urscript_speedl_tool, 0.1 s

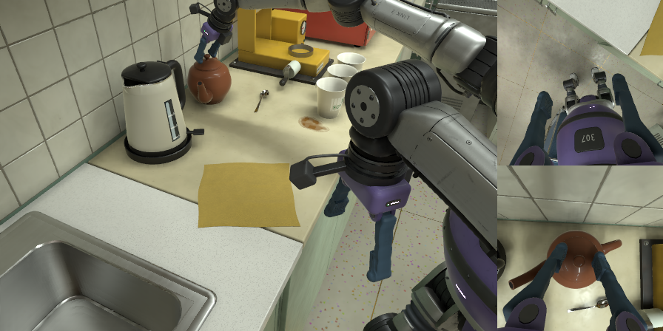R -130 474 1141, -39 87 32, 63 0 77, 44. L 143 399 346, 0 100 0, -31 0 95, 100. Camera 623, 0 62 78, 100 0 0

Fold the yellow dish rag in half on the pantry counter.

speedl(in_tool([0.000, 0.000, 0.000, 0.00, 0.00, 0.00]), a=5) # right
rq_move(144) # right
speedl(in_tool([0.000, 0.000, 0.000, 0.00, 0.00, 0.00]), a=5) # left
rq_move(0) # left
